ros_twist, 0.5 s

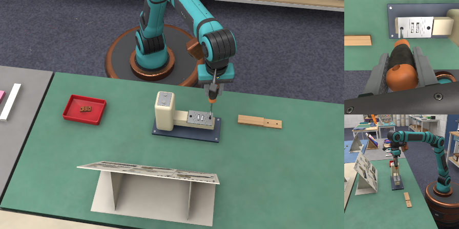R 727 361 250, 0 0 -100, 20 -98 0, 33. Camera 1518 351 1295, -54 -9 -83, -14 99 -2

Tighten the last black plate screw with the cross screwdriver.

twist: {linear: {x: -0.001, y: 0.000, z: -0.012}, angular: {x: 0.00, y: 0.00, z: 0.00}}
gripper: {position: 0.001}
